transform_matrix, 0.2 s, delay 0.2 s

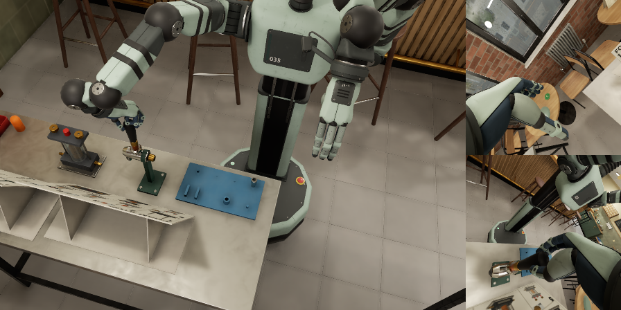R 461 -377 290, 1 0 -100, -69 72 -1, 22, tips 12 21 104, 20 56 105, 4 57 105, -9 36 47. L 551 113 552, 0 0 -100, -100 0 0, 81, tips 13 10 103, 18 -89 104, 3 -89 105, -11 -90 102. Base. Camera 1042 43 1126, -56 -12 -82, -27 96 4
right matrix: -0.721 -0.693 0.010 0.461 -0.693 0.721 0.001 -0.377 -0.008 -0.007 -1.000 0.290; gripper: 0.022; thumb: 0.012 0.021 0.104; index: 0.020 0.056 0.105; middle: 0.004 0.057 0.105; ring: -0.009 0.036 0.047
left matrix: 0.000 -1.000 -0.002 0.551 -1.000 0.000 0.001 0.113 -0.001 0.002 -1.000 0.552; gripper: 0.081; thumb: 0.013 0.010 0.103; index: 0.018 -0.089 0.104; middle: 0.003 -0.089 0.105; ring: -0.011 -0.090 0.102
base: 0.000 0.000 0.000

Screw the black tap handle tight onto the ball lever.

right matrix: -0.910 -0.415 0.007 0.461 -0.415 0.910 -0.001 -0.377 -0.006 -0.004 -1.000 0.290; gripper: 0.007; thumb: 0.015 0.039 0.099; index: 0.019 0.046 0.102; middle: 0.005 0.049 0.102
left matrix: 0.000 -1.000 -0.003 0.551 -1.000 0.000 0.002 0.112 -0.002 0.003 -1.000 0.552
